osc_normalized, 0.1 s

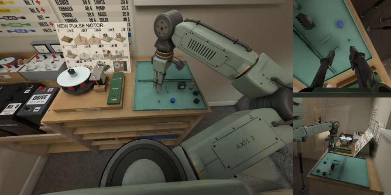R 603 -92 109, 0 0 -100, -82 58 0, 43. Base. Head -3 52. Camera 232 -4 468, 62 -4 -78, -6 -100 0

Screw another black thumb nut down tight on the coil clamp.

[-0.037, -0.160, -0.043, 0.005, 0.007, 0.121, 0.28, 0.000, 0.000, 0.000, 0.000, 0.000]
